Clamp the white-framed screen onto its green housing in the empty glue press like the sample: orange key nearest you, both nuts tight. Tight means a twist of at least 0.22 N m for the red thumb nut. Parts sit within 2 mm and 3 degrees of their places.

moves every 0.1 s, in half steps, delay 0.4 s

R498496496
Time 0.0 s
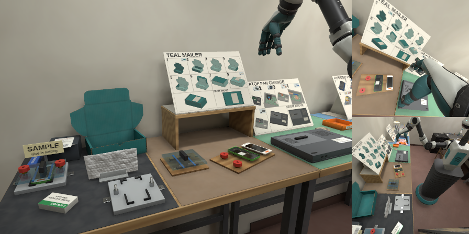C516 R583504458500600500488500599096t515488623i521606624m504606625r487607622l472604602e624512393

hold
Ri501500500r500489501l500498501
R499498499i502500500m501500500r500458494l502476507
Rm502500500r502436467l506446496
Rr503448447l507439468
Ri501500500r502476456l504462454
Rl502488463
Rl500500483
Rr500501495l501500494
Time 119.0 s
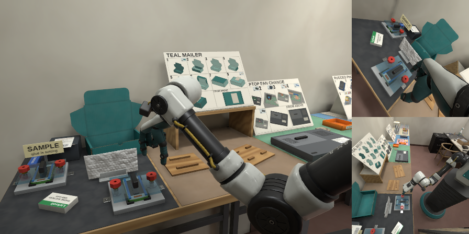C516 R483575401499600500430500571047t515504624i515589626m506544574r490540566l478540560e548575344

hold
hold
hold
hold
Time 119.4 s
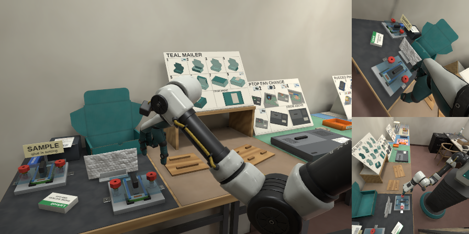C516 R483575401499600500430500571047t515504624i515589626m506544574r490540566l478540560e548575344

hold
hold
hold
hold
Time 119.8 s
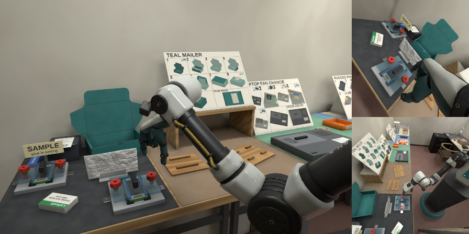C516 R483575401499600500430500571047t515504624i515589626m506544574r490540566l478540560e548575344

done
